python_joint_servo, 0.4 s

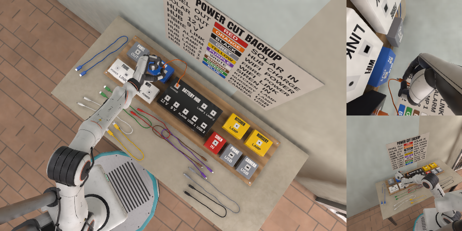R joints -43 38 104 -159 41 76, 704 431 124, 87 -25 -43, 28 96 2, 0, tips 24 52 154, 26 78 157, 9 64 89, -14 61 79, -31 59 72. Torso joints 487. Base. Camera 529 49 1277, 7 13 -99, 86 -51 0
arm.servo_j([-0.746, 0.663, 1.807, -2.767, 0.714, 1.326])
arm.gripper.move(0.000)
arm.move_thumb(0.024, 0.052, 0.154)
arm.move_index(0.026, 0.078, 0.157)
arm.move_middle(0.009, 0.064, 0.089)
arm.move_ring(-0.014, 0.061, 0.079)
arm.move_little(-0.031, 0.059, 0.072)
torso.move(0.487)
base.move(0.000, 0.000, 0.000)

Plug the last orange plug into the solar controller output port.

arm.servo_j([-0.767, 0.711, 1.795, -2.746, 0.804, 1.269])
arm.move_thumb(0.025, 0.060, 0.151)
arm.move_index(0.027, 0.071, 0.153)
arm.move_little(-0.030, 0.059, 0.072)
